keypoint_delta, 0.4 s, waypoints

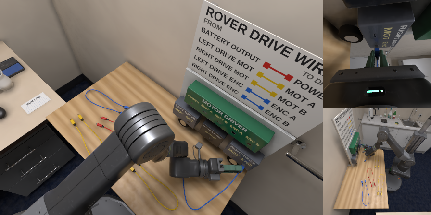R 333 733 196, 100 0 -1, 0 -100 0, 13. Camera 843, 5 84 53, 100 -6 0

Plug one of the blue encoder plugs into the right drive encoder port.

R509499507500486500499512500
